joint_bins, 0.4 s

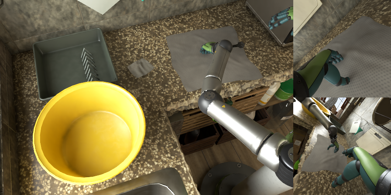R joints 74 92 -65 116 115 -49 -27, 460 -340 232, 19 17 -97, 68 68 26, 96, tips 15 -12 123, 21 106 124, 4 106 125, -13 107 122, -28 104 102. L joints 72 1 -85 62 47 -57 44, 653 -124 14, 1 -1 -100, -91 42 -1, 65, tips 14 -7 124, 21 -87 126, 4 -86 125, -12 -88 122, -27 -90 109. Camera 149 696 1073, 42 -31 -86, -61 -79 -1

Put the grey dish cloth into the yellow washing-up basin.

128 128 128 128 128 128 128 255 128 128 128 128 128 128 128 128 128 128 128 128 128 128 128 128 128 128 128 128 128 128 145 129 124 128 128 132 127 128 132 128 128 133 128 128 132 128
